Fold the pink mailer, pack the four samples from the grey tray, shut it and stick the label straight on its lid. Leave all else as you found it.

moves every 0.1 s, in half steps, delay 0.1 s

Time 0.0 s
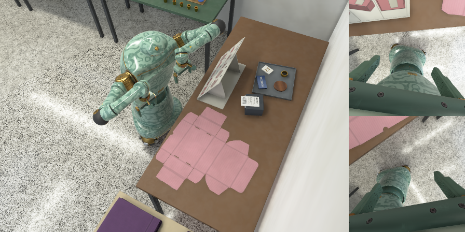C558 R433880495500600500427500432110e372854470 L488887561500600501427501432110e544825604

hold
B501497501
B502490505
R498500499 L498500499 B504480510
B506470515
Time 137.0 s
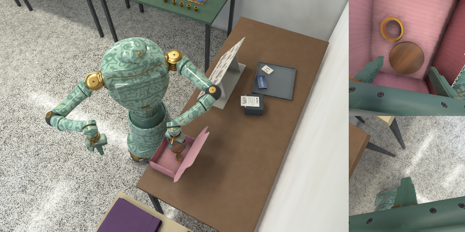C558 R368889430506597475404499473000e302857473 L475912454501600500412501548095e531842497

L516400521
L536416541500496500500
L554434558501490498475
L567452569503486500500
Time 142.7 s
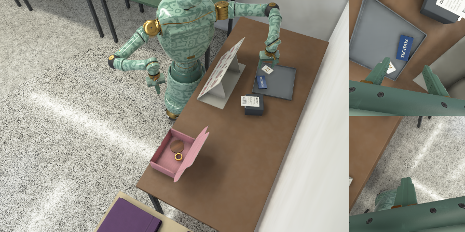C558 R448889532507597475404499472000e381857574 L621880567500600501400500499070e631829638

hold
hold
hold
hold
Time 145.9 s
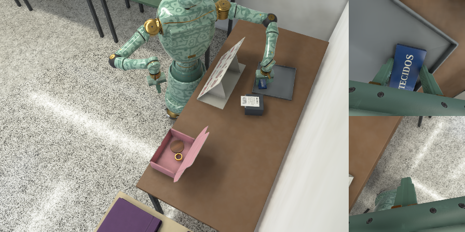C558 R448889533507597475404499472000e382857576 L622926568500600501400500500054e630847635

L499476502500500500490
L498446499
L499414502
L499392502
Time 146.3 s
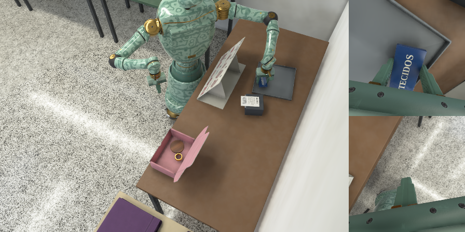C558 R448889533507597475404499472000e382857576 L622916568501600500400501500054e632842637

L499386502
L500384500
L497386500
L497398500
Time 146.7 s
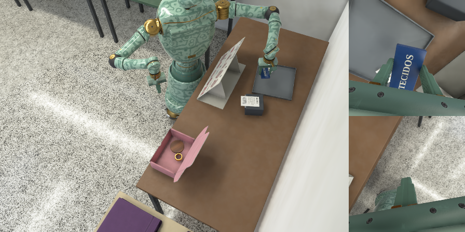C558 R448889533507597475404499472000e382857576 L622895568500600500400500500054e632836639

L500420500
L502450501
L502478501
L500494500
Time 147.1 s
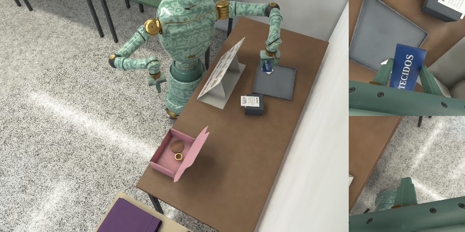C558 R448889533507597475404499472000e382857576 L622880568500600501400500500054e632830639

hold
hold
hold
B502498500
B504494500
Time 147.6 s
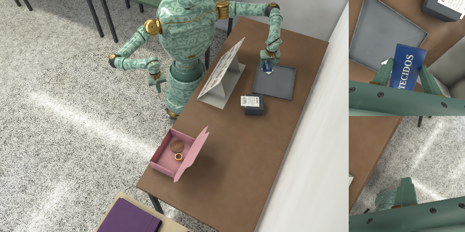C558 R448889533507597475404499472000e382857576 L622880568500600501400500500054e632830639

B506491500
B509489500
B511486500
B513483500
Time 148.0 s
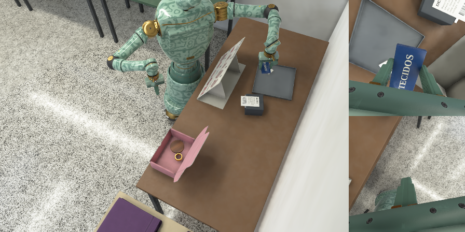C558 R445889529507597475404499472000e379857572 L619880564500600501400500500054e629830636

B515480500
B517478500
B518475500
B520473500
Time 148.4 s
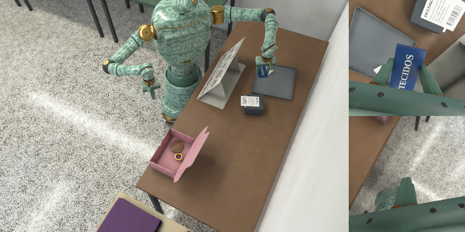C558 R438889519507597475404499472000e371857561 L611880553500600501400500500054e621830625

B522471500
B523469499
B524468499
B526466500
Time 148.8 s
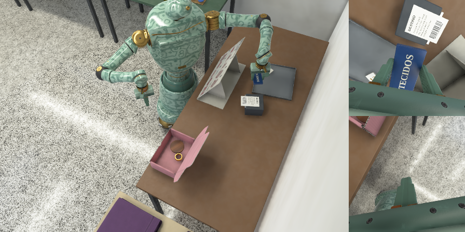C558 R429889508507597475404499472000e364857552 L602880542500600501400500500054e614830615

B527464500
B527464500
L499498502 B527464500
B528462500
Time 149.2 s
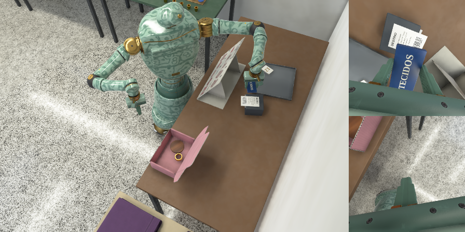C558 R418889493507597475404499472000e353857537 L591880527500600501400500500054e603830600

B528462500
B529462500
B529462500
B528463500
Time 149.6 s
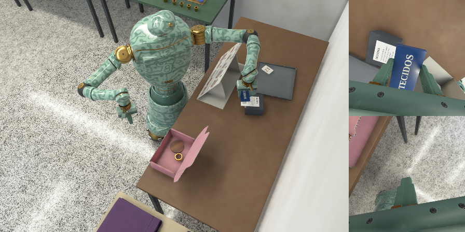C558 R405889477507597475404499472000e341857521 L579880511500600501400500500054e591830585

B527464499
B527464499
B526465500
B525467500
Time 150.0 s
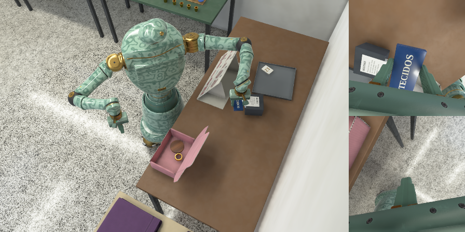C558 R394889462507597475404499472000e329857506 L567880495500600501400500500054e579830569

B524469500
B522470500
B521472500
B520474500
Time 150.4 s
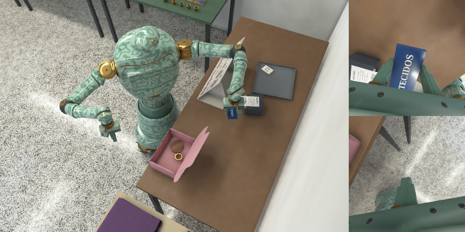C558 R384889448507597475404499472000e319857492 L557880482500600501400500500054e568830555

B518476500
B516479500
B513482500
B511484500
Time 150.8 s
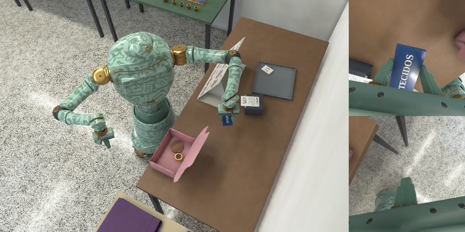C558 R376889438507597475404500472000e311857482 L550880472500600501400500500054e561830545

B510487500
B508490499
B505493499
B503496500
